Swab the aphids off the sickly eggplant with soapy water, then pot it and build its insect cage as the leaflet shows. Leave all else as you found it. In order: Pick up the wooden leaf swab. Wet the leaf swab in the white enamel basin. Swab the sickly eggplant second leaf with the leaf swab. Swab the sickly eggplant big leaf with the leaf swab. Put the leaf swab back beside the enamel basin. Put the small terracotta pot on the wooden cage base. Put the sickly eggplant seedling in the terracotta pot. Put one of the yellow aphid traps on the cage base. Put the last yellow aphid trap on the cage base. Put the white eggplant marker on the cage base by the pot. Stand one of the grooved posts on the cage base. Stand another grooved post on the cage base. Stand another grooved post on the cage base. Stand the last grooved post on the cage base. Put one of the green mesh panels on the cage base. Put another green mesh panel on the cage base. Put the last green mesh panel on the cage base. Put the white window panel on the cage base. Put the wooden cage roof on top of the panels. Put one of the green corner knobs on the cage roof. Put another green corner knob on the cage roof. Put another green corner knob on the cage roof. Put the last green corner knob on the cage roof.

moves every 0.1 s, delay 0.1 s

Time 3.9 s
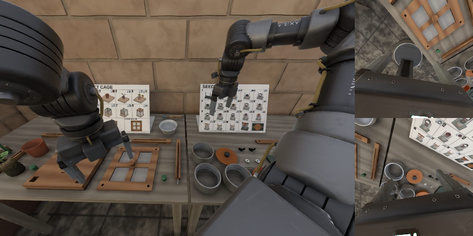C535 R548576372500600500581500559110e592497328 L449577299500600500581500559110e403497257 E464535

hold
R500499500 L500499500
R500496500e500496500 L500496500e500496500
R500492499e500492500 L500492500e500492500
R500488499e500488500 L500488499e500488500
R500484499e500485500 L500485499e500485500
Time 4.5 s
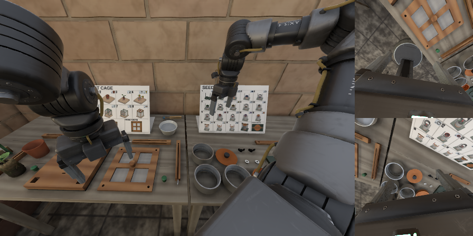C535 R548576371500600500581500559110e592496328 L449577299500600500581500559110e403497257 E464535

R500480500e500481500 L500481500e500481500
R500477500e500478500 L500477500e500478500
R500475500e499476499 L500474500e501476499
R500474500e499476499 L500474500e501476498
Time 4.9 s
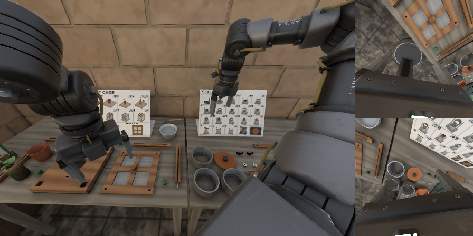C535 R548575371500600500581500559110e592497327 L449576299500600500581500559110e403498257 E464535

R500475500e499477499 L500475499e501476498
R500477500e500478500 L500477499e500478499
R500479500e500478500 L500479500e500479500
R499478500e500478500 L499479500e500479501
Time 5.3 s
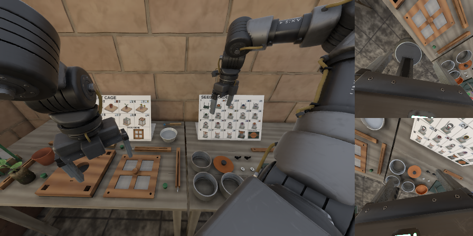C535 R548574372500600500581500559110e592497327 L449575299500600500581500559110e403497257 E464535

R499478500e500478500 L499478500e500478500
R500479500e500479500 L500479500e500479500
R500480499e500479500 L500480500e500479500
R500478499e500479500 L500479500e500479500
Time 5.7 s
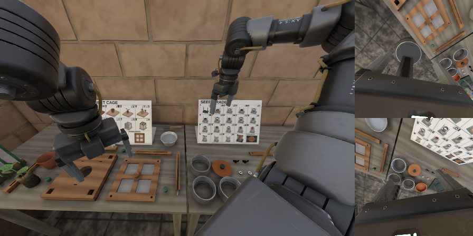C535 R548574371500600500581500559110e591496327 L449576299500600500581500559110e403496257 E464535

R500478500e500478500 L500478500e500479500
R500479500e500479500 L500479499e500479500
R500480500e500479501 L500480499e500479500
R500478500e500478500 L500478500e500478500
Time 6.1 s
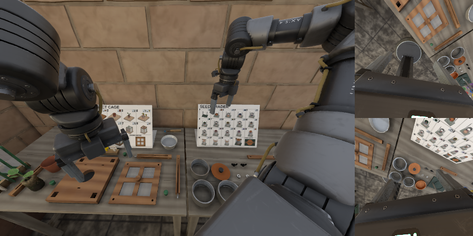C535 R548574372500600500581500559110e592497327 L449576299500600500581500559110e403497256 E464535

R500477500e500478500 L500477500e500478500
R500478500e500479500 L500478500e500479500
R500480499e500480500 L500480500e500480500
R500480500e500480500 L500480500e500480500
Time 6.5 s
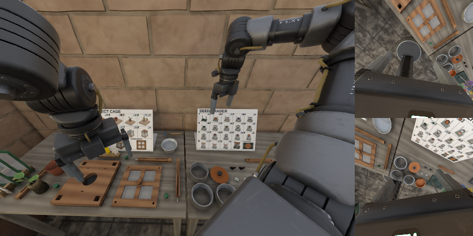C535 R548574371500600500581500559110e591496327 L449575299500600500581500559110e403496257 E464535

R500480500e500479500 L500480500e500480500
R500479500e500479501 L500479499e499479500
R500478499e500479500 L500479499e499479500
R499479499e500479500 L500479500e500479500
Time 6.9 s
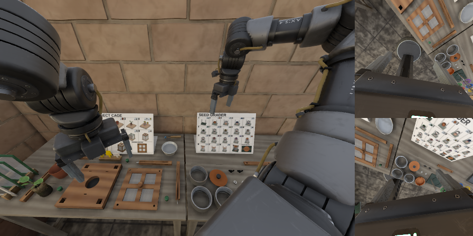C535 R548574371500600500581500559110e592496327 L449576299500600500581500559110e403496256 E464535

R499479500e500479500 L499479500e500479500
R500479500e500479500 L500479500e500479500
R500478500e500479500 L500478500e500479500
R500479500e500479500 L500479500e500479500
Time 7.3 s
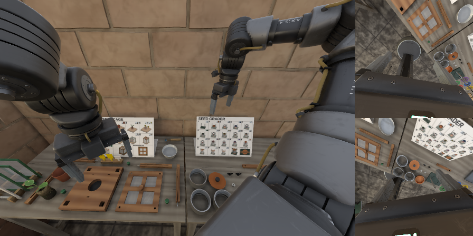C535 R548574371500600500581500559110e592496327 L449575299500600500581500559110e403496257 E464535

R500479500e500479500 L500479499e500479500
R500479499e500479500 L500479499e500479500
R500479499e500479500 L500479500e500479500
R500479500e500479500 L499480500e500479500
